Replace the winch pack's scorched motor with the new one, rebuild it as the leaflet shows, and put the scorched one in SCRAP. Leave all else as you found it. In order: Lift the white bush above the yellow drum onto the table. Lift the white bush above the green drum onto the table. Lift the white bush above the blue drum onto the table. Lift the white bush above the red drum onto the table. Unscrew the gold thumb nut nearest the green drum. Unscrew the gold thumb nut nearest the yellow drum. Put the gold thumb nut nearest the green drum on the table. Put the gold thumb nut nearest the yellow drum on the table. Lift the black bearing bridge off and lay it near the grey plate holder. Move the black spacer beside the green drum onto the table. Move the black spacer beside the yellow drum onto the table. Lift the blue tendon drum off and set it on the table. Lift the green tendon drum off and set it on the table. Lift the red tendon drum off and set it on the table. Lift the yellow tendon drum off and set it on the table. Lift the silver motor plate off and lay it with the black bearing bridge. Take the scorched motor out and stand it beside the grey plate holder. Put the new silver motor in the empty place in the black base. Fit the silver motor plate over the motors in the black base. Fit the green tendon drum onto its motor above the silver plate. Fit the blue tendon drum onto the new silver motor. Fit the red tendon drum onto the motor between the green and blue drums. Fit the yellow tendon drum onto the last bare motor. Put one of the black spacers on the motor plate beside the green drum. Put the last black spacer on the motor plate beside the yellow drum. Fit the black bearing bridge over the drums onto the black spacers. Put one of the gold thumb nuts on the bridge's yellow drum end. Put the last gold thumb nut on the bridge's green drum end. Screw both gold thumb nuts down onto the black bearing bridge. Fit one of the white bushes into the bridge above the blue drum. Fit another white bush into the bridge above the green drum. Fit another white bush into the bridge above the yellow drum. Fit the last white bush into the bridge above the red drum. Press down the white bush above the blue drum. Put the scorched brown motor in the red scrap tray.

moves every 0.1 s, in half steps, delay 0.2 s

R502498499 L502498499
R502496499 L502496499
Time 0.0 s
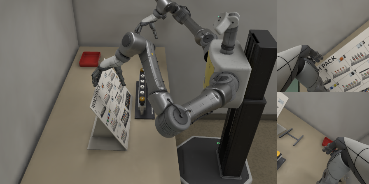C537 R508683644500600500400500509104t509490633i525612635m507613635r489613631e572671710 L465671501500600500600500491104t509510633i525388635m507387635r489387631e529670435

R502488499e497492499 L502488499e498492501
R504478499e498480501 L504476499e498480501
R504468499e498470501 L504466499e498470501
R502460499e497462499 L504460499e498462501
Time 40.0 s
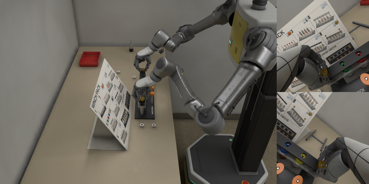C537 R502718605500600501401501490017t516533634i527566635m507568635r489547560e575692676 L501718533500600501600500510018t516466634i526433635m506432635r489454560e570689457

R502496499498440501500t502526490 L503496503498442501500t500476491e450468537
R502496499498446501500t502527490i497488496 L503496503498448499500t500476491e404376486
R501496498498458499500t501515496i498493498m500493498 L502496499498456499500t500487496i498508498m500508497e406358477
R502496499498478499500t500501500i500499500m501499500 L501494498499476498500t500499500i500501500m499502500e447412490
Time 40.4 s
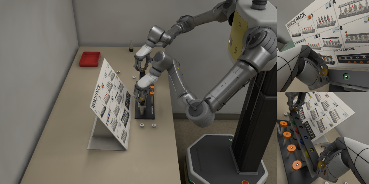C537 R502718605500600501420500439017t516533634i527565635m506567635r489547560e577680689 L501718533499600501580500560017t516465633i527433635m507431635r489454560e564692472

R502496499t500499500i500501500m501501500 Lt500501500i500499500m499500500
hold
R502496499500520500500t500500499i500501499m500501499 L504496499500520500500t500500499i499499499m500499499e495470481
R502498499502562499500t500500499 L502498499500562500500t500501500
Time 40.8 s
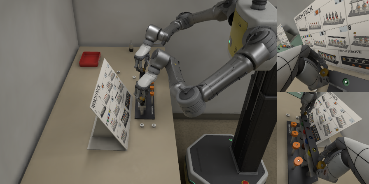C537 R502718605500600500430500428021t515531634i527567635m507569635r489547560e575675691 L501717533500600500570500571021t516468634i527431636m506430636r489454560e551673469

R504498499502596499500t499496500i500504500m500504500 L501498498500596500500t499504500i500496500m500496500
R503498497502608501500t499494500i499508500m500506500r500498505 L503498497502608499500t499507500i500494500m501494499r500502505
R501498504502588501500i499508500r500497507 L503496503502588499500t499507500i499494500m501494500
R502498522502546501500t500498500i499504500m500503500r500497508 L502496520502544499500t499504500i499497500m501498500r500501506
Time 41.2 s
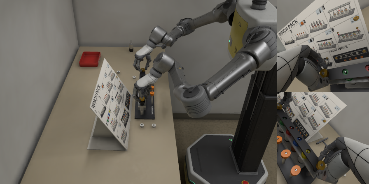C537 R502717605501600499404501472026t515528634i527570635m507571635r489547560e577684686 L501717533500600499596501528026t515470634i527429635m506428635r489454560e553665458

R508500535m500501501r500499506 L505498532t500501500r500501506
R519500532r500499504 L519498530502502501500r500501506
R524500495 L524498495t500499500
R514498438 L514498438
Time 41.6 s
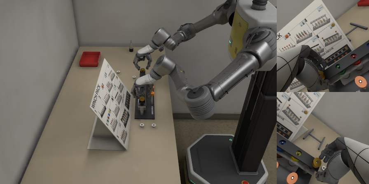C537 R503717610500600499400500502034t514525634i526576635m507576635r489544569e578691679 L502717538500600500600500498035t514475634i526424635m507424635r489456568e556660452

R493496417r500500501 L493500417e537472446
R470498444i500494500 L468502445m499507498
R461498503 L463498502i499504500m500502500
R478498569e515478546 L480496568
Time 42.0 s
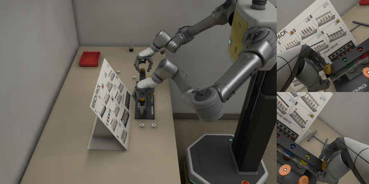C537 R503717600500600500400500502035t514525634i526576635m507577636r489543571e575693673 L502717527499600500600501498035t514475634i526423635m507424635r489457571e562658445

R508498587e535480565 L508496587
R535498557t501506500 L537496556t501495500
R544500494i500501500 L543498492
R525498428 L525500426e540482443
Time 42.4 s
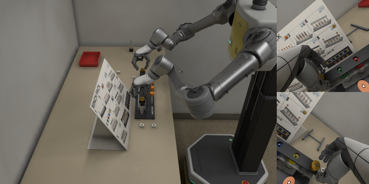C537 R501717611500600500400500502035t514524634i525575636m507576636r489543571e576690679 L500717539500600500600500498035t514476634i526424636m507425636r489457571e556660452

R496496412t500500501 L496500414
R468498445t500499500i501494499 L468502445
R462498505 L462500505i499505499
R479498571i500499500 L479496571i500501500
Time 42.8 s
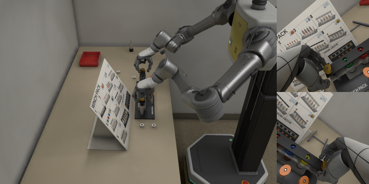C537 R503717600500600500400500502035t514526635i525577636m507577636r489543571e574693673 L502717527499600500600501498035t514474634i526423636m507424636r489457571e562658445

R508500587e537482564 L508496587e455520563
R535498557t501506500 L539496556
R541498492 L543498492
R525496428t500501500 L525500426500500500500
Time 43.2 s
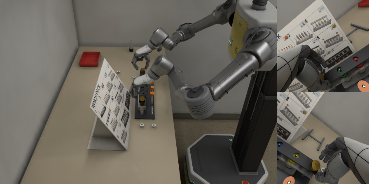C537 R501717611500600500400500502035t514524634i526575636m507576636r489543571e576690679 L500717539500600500600500498035t514476634i526425636m507425636r489457571e556660452

R496496412 L496500414
R470500444i500494499 L468502445e512478478
R462498505 L462500505i498505499e479492521
R479498571 L479496571i499501500e454514559
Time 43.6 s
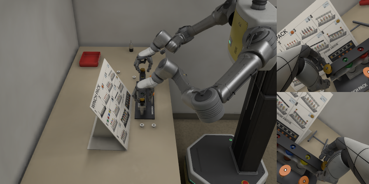C537 R503717600500600500400500502034t514526634i526576636m507577636r489543571e574693673 L502717527500600500600500498035t514475634i526423636m507424636r489457571e562659445

R508500587i500501500 L508496587e457524562
R535498557 L539494556e483518530
R541498492 L543498492
R525498428 L525500426
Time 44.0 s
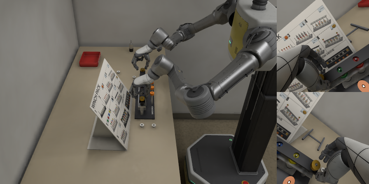C537 R501717611500600500400500502035t514525634i525575635m507576636r489543571e576690679 L500717539500600500600500498035t514476634i525425636m507425636r489457571e555660452

R496498412 L496500414
R468498445i500494499e458494456 L468502445i500500499
R462496505e479482500 L462500505i499505498
R479498571e515480546 L479496571e452512559
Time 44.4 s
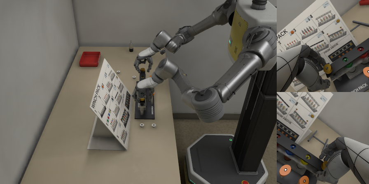C537 R503717599500600500400500502035t514526634i525577636m507577636r489543571e575693673 L502717527500600500600500498035t514475634i526423636m507424636r489457571e562658445

R508500587 L509496589i500499500e455518563
R535498557 L537494556i500499501
R542498494 L543498492
R525498428 L527500426
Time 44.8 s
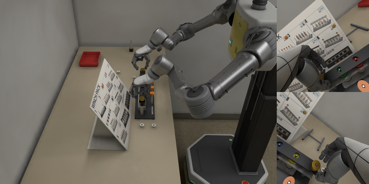C537 R501717611500600500400500502035t514524634i525575635m507576636r489543571e576690679 L500717539500600500600500498035t514476634i525425635m507425636r489457571e555660452

R496498412 L496500414
R469498442 L468502445m498507498e512478476
R462498505 L460498507i499505499e477492521
R479498571 L479496571e454514559
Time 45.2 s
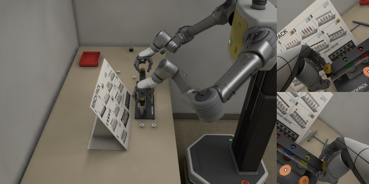C537 R503717600500600500400500502035t514525634i525576635m507577636r489543571e575693673 L502717527500600500600500498035t514474634i526422636m507424636r489457571e562658445

R496498588 L497496586e456522565
R502498558 L503494555
L500498515
Li500499500
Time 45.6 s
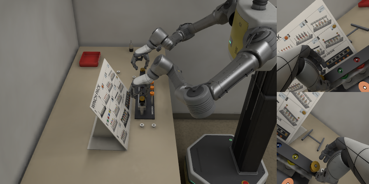C537 R499717611500600500400500502035t514524634i525575635m507576636r489543571e576690678 L498717539500600500600500498035t514476634i525425635m506425635r489457571e555659453

hold
R502498499 L504498499
hold
L503498503
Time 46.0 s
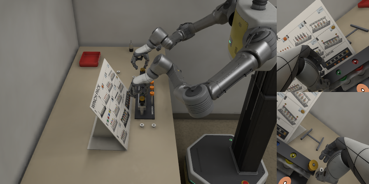C537 R499717611500600500400500502034t514525634i525575635m507576636r489543571e577690680 L498717539500600500600500498034t514474634i525424635m506425635r489457571e554660454

hold
hold
R527498499 L529500498
R547498491 L549498490
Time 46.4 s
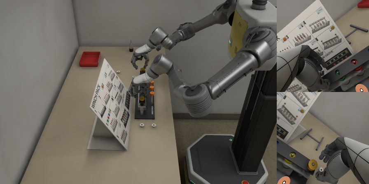C537 R499717612500600500400500502034t514525634i525575635m507576636r489543571e577690680 L498717539500600500600500498034t514474634i525424635m506425635r489457571e554660454

R536498452e488514474 L538498452
R509498416e458512439 L508498419m501499500
R478498429 L476502430m499507498
R460498476 L460500476i499506499m500505499
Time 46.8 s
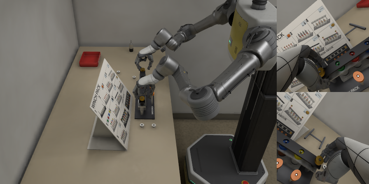C537 R505717606500600500400500503037t514526634i525581636m507576636r489543571e578692678 L504717533499600500600501498038t514474634i526422636m507417637r489457571e558660449

R471498544 L471498544m500501500e461502544
R496500588 L494496589i500501500
R527500573 L527496571
R543498521t501505499 L545498520t501495499
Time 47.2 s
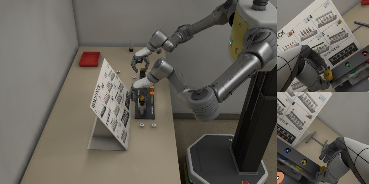C537 R499717604501600500400501502038t514521635i525575635m507576636r489543571e573691674 L498717532500600500600500498038t514479635i525425635m507425635r489457571e558658448

R534496451t500501500 L536500450
R510496410e460514439 L510500410
R479498425e453500445 L477502426
R460498476 L460500476m499505499
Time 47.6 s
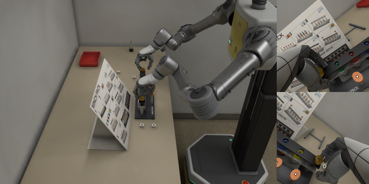C537 R505717606500600499400500503036t515526634i525581636m507576636r489543571e578692678 L504717534499600500600501498037t515474634i526423636m508417637r489457571e558660449

R469498546 L469496546m500501500e461502544
R494500589 L494496589
R527500573 L527496571
R545498520t501505499 L545498520t501495500
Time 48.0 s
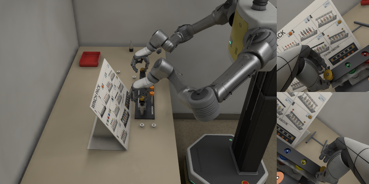C537 R499717605501600500400501502039t514520635i525575635m507576636r489543571e573691674 L498717532500600500600500498038t514479634i525424635m507425635r489457571e558658448

R534498451t500501500 L536500450t500499500
R509498408e459514437 L510500410e545474437
R479498425 L477502426
R460498476 L460500476m499504499
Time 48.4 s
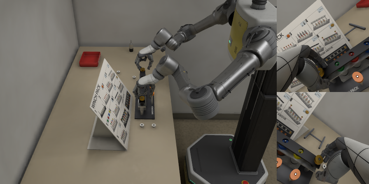C537 R505717606500600499400500503036t514526634i525581636m507576636r489543571e578692678 L504717533499600500600501498038t515474634i526423636m508417637r489457571e558660449

R469498546 L469496546
R496498588 L494496589
R527498573 L527496571e469518546
R543500521t501505499 L545496520t501495500e499506504
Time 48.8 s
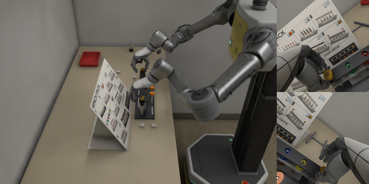C537 R499717605501600500400501502039t514520635i525575635m507576636r489543571e573691673 L498718532500600500600500498038t514479634i525424635m507425635r489457571e559658448

R534498451t500502499 L536500452t500499500e530492460
R509496408 L510500410e547476437
R479496425 L477502426
R462498476t500499500 L460502476
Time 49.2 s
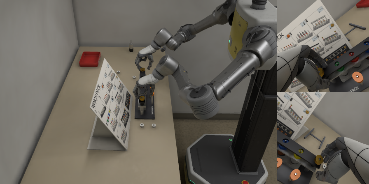C537 R505717606500600499400500503036t515526634i525581636m507576636r489543571e578692678 L504717534499600500600501498038t515474634i526424636m508418637r489457571e558660449

R470498548e500480529 L469496546
R495500591e531480564 L494496589
R527500573e541492555 L528496571
R543498519t501505500 L545496520t501495500
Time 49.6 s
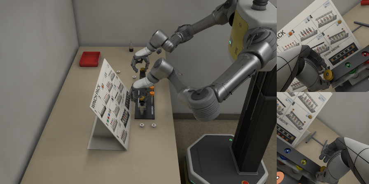C537 R499717605501600500400501502039t514521634i525575635m507576636r489543571e573691674 L498718532500600500600500498038t514479635i525424635m507425635r489457571e559658448

R534496451t500502500 L536500450
R510498410 L510500410e545474437
R479498425 L477502427e524472460
R460498476 L460500478e492488502
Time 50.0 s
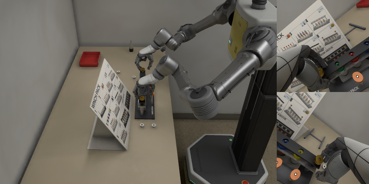C537 R505717606500600499400500503036t515526634i525581636m507576636r489543571e578692679 L504717533499600500600501498038t514474634i526423636m508418637r489457571e558660449

R469498546t500499500 L469496546e463508544
R495498591 L494496589e453524568
R527500573 L526496570e473522545
R545498518t501505500 L545498520t501495499e502510501
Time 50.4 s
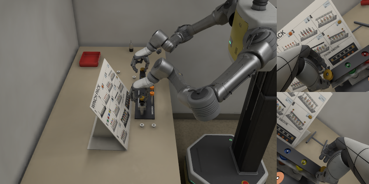C537 R499717604501600500400501502039t514521635i525575635m507576636r489543571e573691673 L498717533500600500600500498038t514479635i525424635m507425635r489457571e558657448

R534498451t500502500 L536500450t500499499e532494458
R510498410 L510500410e547478437
R479498425 L477502426t500501500e526476461
R460498478 L460502478
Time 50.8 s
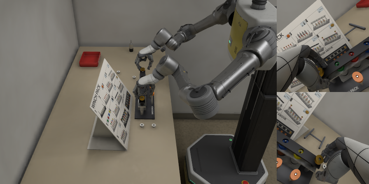C537 R505717606500600499400500503036t515526634i525580636m507577636r489543571e578692678 L504717533499600500600501498037t515474634i526423636m507418637r489457571e558659449

R470498548 L470496548
R492498590 L492496588
R513500561e527490544 L514496558
R521500502 L524496504t501495500
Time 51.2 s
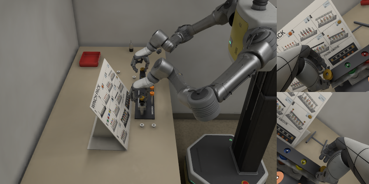C537 R499717605501600500400501502039t514521635i525575635m507576636r489543571e573691673 L498718533500600501600500498038t514479634i525424635m507425635r489457571e558658448

R518496468 L518500470t500498500
R509496464 L507500465e511488480
R503498480 L501498481
hold
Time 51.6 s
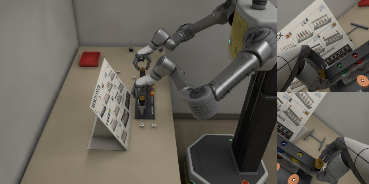C537 R502717606500600500400500502033t514526634i525575635m507576636r489543571e576691678 L501717534500600500600500498033t515474634i525425635m507425635r489457571e557660450

hold
R502498501
R502498501
R502498516
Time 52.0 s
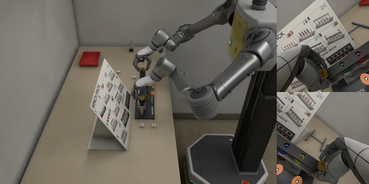C537 R502717605500600500400500502033t514526634i525575635m507576636r489543571e575691676 L501717533500600500600500498033t515474634i525425635m507425635r489457571e558658448

R504500530
R515498531
R524498512
R518500462
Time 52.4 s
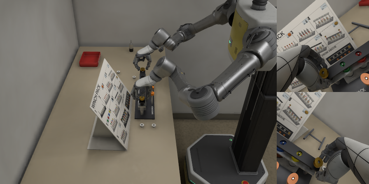C537 R503717609500600500400500502033t515526634i525575635m507576636r489543571e577691679 L501717533500600500600500498033t515474634i525425635m507425635r489457571e558658448

R502498420
R477498434e456500446
R461500480e469484480
R471498544 L504498501
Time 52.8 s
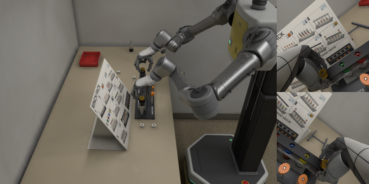C537 R504717600500600500400500502035t514526634i525576635m507578636r489543571e575693674 L501717533500600500600500498033t515474634i525425635m507425635r489457571e558658448

R495498587
R526498570
R545498518
R532498453
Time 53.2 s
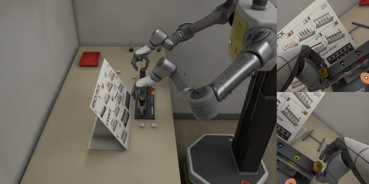C537 R500717610500600500400500502035t514524634i525575635m507576636r489543571e575690678 L501717533500600500600500498033t515474634i525425635m507425635r489457571e558658448

R506498413
R478500431e456502446
R462500482m500496499
R471496546
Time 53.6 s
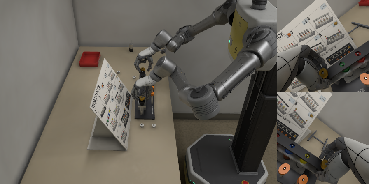C537 R504717600500600500400500502035t514526634i525576635m507578636r489543571e575693674 L501717533500600500600500498033t515474634i525425635m507425635r489457571e558658448

R495496585
R514498556
R521500502
R515500473
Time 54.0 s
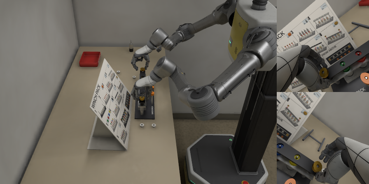C537 R500717610500600500400500502035t514524634i525575635m507576635r489543571e575690677 L501717533500600500600500498033t515474634i525425635m507425635r489457571e558658448

R506498469
R501496483
R503498495
hold
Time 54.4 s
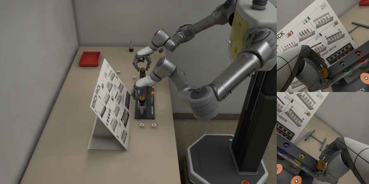C537 R502717605500600500400500502033t514526634i525575635m507576635r489543571e576692676 L501717533500600500600500498033t515474634i525425635m507425635r489457571e558658448

hold
R502496499t500501500i500499500m500498500 L502494499t500498500i500502500m500502500
R504494499t501505500i500496500m500495500 L502492501t501495500i500505500m500505500
R504494499m500495500 Lm500505500
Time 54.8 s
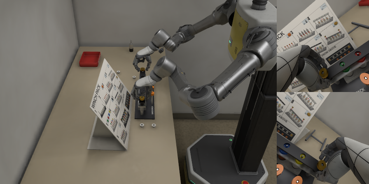C537 R502717605500600500400500502033t514526634i525575635m507576635r489543571e575692676 L501717533500600500600500498033t515474634i525425635m507425635r489457571e558658448

Rt501505500i500496500m500495500 Lt501495500i500505500m500505500
Rt501504500i500496500m500495500 Lt501496500i500505500m500505500
Rt501504500i500496500m500498500 Lt500501500i500505500m500501500
Rt500499500i500496500m500500499 Lt500499500i500501500m500501500
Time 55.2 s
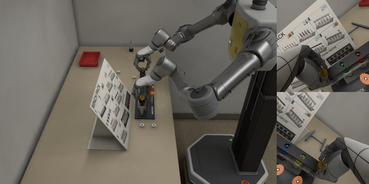C537 R502717605500600500400500502024t515531634i525571635m507570636r489543571e575692676 L501716533500600500600500498023t515469634i525430635m507430636r489457571e558658448

Ri500495500m500500499 Lt501493498i500502499m500504498
Rt501506499i500499500m500496499 Lt501487496i499504498m500506497r500500497
Rt501511497i499497498m500493498r500500497 L504498499t501484496i499506498m500508497
Rt501508498i499498499m500495499 Lt501486496i499506498r500500497
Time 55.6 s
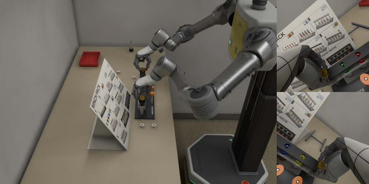C537 R502717605500600500400500502023t515530634i526568636m507570635r489543571e575692676 L501716533500600500600500498021t515468634i526432635m507430636r489457571e558658448

Rt501508498i499497499m500495498r500500497 Lt500492498i499504499m500506498r500500497
Rt500509498i500496499m500494498r500500497 Lt500492498r500500497
Rt500510498r500500497 Lt500492498r500500497
Rt500510498r500500497 L502498499t500492498r500499497
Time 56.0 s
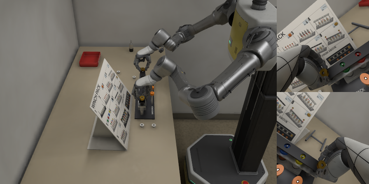C537 R502717605500600500400500502020t516532634i525568635m507569635r489543568e575692676 L501716533500600500600500498020t516467634i525432635m507430636r489456567e558658448

Rt500510498r500501497
Rt500510498r500501497 Lt500491498r500499497
Rt500510497i499496499m499493498r500501497
Rt500510497r500501497 Lt500491498r500499498
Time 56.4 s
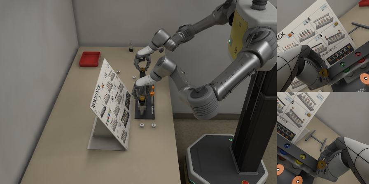C537 R502717605500600500400500502020t516532634i526568635m507569635r489544564e575692676 L501716533500600500600500498020t516467634i525432635m507430636r489456563e558658448

Rt500511497 Lt500491498
R502494501t500511497m500493497r500501499 L502494499t500491498r500498499
R502488501t500511497i499495499r500502499 L502490499t500491498
R502480499t500511497e490488503 L502482499t500491498
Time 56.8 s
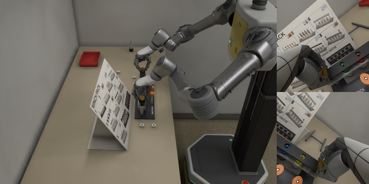C537 R502717605500600500400500502020t516533634i526568635m506569636r489545561e575692676 L501716533500600500600500498020t516467634i525432635m507430636r489455561e558658448

R502474499t500512496e486484502 L502474499t500491498
R502478499t500512496m500493497 L504476499t500491498i500504499
R502486499t500512496 Lt500491497
Rt500512497m500492497 Lt500491497
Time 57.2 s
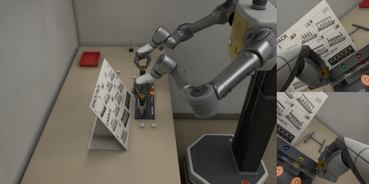C537 R502713605500600500400500502019t516532634i525568635m506569635r489547560e574690676 L501712533500600500600500498020t516467634i525432635m507430636r489453560e558656448

Rt500512497 Lt500491497
Rt500512497 Lt500491498
R502498508500496500500t500513497 L504496493500502500500t500491498
R503496518500490500500t500513497 L507492479500508500500t500491498
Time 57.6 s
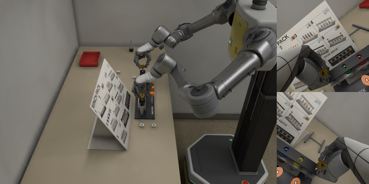C537 R502712605500600500400500502019t516532634i525567635m507569635r489547560e573689676 L501712533500600500600500498020t516467634i526432635m507430636r489453560e558655448

R507496531500482500500t500513497 L512494461500518500500t500491498
R509496545500474500500t500513496 L519498443500526500500t500491498
R508500550498468501500t500513496 L522512431500530500500t501490498
R508508550498466501500t500514496i499495498 L521530428500532500500t501488497i499504499m499507498
